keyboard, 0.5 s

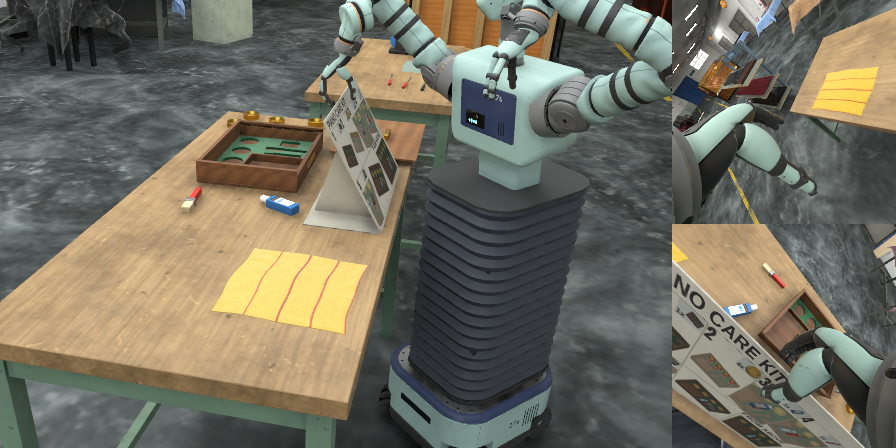R 35 465 1626, 37 93 -6, -91 37 18, 45, tips 13 10 105, 18 68 105, 3 68 105. L 332 323 1246, -1 100 1, 65 0 76, 81, tips 13 10 103, 18 -89 104, 3 -90 105. Base. Camera 725, 2 45 89, 100 -4 0

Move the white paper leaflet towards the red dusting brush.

R> d4 f10 s2 x1
